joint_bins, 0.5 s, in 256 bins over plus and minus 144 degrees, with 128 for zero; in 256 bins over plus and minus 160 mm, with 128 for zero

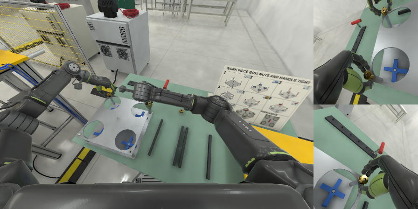R joints 65 5 -77 94 28 -105 92, 485 44 109, -1 1 -100, 96 -29 -1, 28, tips 15 25 125, 23 68 125, 6 68 125, -10 41 65, -21 39 60. L joints 63 49 -57 66 100 -72 -60, 565 306 108, 1 0 -100, -40 92 -1, 28, tips 15 -25 124, 23 -68 125, 6 -68 125, -10 -40 66, -21 -39 59. Torso joints 429. Base. Head 0 52. Camera 99 2 592, 62 0 -79, 0 -100 0

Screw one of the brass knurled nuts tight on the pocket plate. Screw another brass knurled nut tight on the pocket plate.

130 140 127 134 139 155 94 74 128 128 128 128 128 128 128 128 128 128 127 129 128 128 128 125 136 125 147 107 144 177 76 128 128 128 128 128 128 128 128 128 128 128 128 128 128 128 128 128 128 128 128 128
